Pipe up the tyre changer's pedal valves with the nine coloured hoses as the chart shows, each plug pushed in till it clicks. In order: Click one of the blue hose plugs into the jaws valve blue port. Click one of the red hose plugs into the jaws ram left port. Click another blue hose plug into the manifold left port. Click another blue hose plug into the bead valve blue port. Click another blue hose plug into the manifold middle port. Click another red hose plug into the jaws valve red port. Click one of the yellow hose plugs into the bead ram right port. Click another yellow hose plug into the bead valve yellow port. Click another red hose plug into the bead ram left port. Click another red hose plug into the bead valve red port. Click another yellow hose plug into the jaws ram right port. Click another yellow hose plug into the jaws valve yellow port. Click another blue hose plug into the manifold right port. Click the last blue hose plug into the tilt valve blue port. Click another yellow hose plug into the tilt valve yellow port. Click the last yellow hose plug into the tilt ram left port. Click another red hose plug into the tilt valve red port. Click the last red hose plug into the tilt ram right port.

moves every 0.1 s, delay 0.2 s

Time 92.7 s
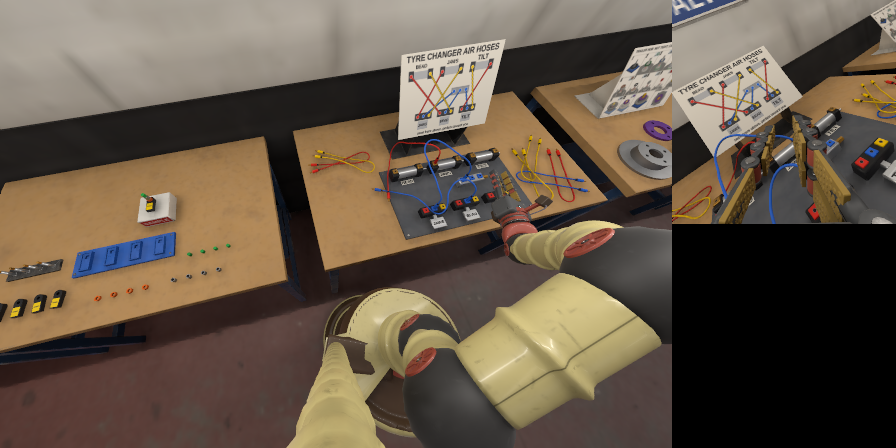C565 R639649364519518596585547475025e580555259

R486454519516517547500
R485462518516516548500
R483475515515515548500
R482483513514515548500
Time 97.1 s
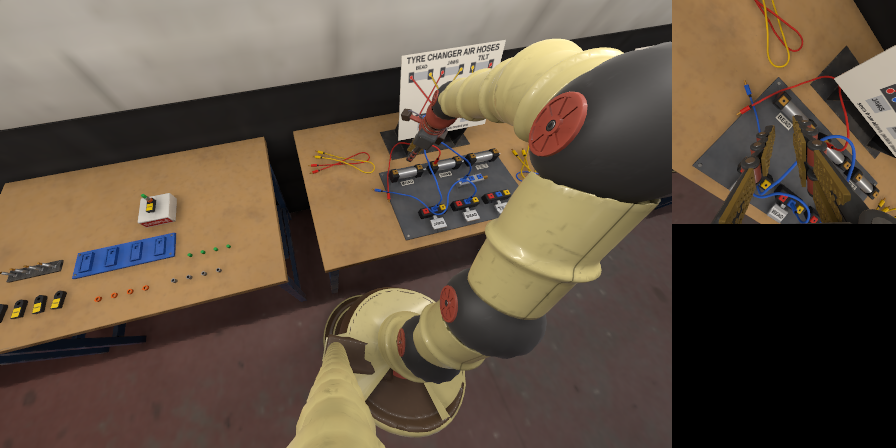C565 R572654389501596529546474585025e560530281

R487544490482544509500
R490543491483539506500
R493540493485532503500
R496535495488523501500
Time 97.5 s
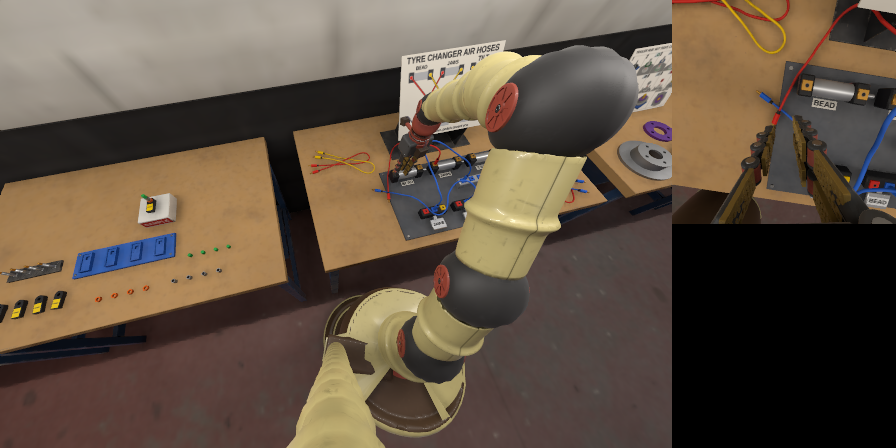C565 R566674385495600502593504537025e561539298

R498527497492515500500
R499515498
hold
hold
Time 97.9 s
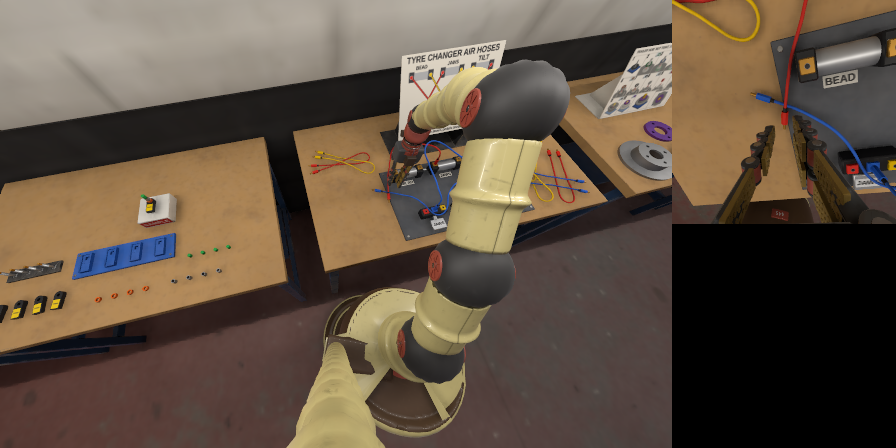C565 R564687383492599489599508508025e562549311

R501497498500500500500
hold
R501499500
hold
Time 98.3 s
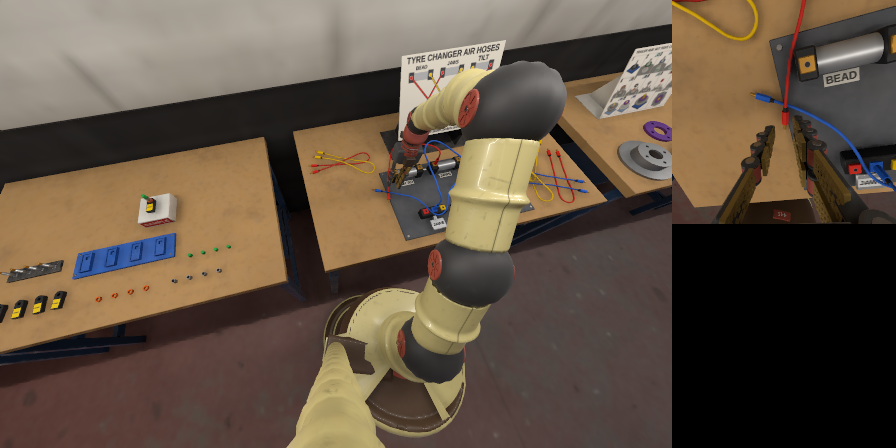C565 R564688383492599488599508506025e562550312

hold
hold
R502498498
hold
hold
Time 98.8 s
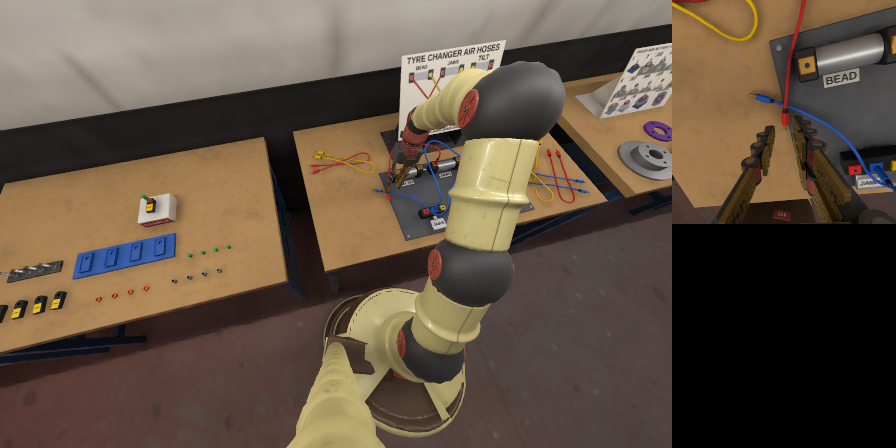C565 R564688383492599488599508506025e562550312

hold
R500512494503498498500
R499525488505496496500
R497534483506495495500
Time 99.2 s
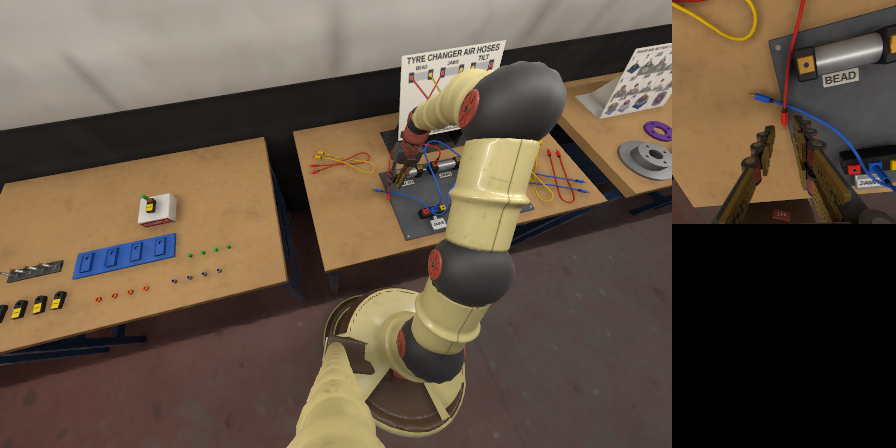C565 R564688383492599488599508506025e562550312

R497531485506495495500
R498527490504496497500
R500522496
R501516499501500500500
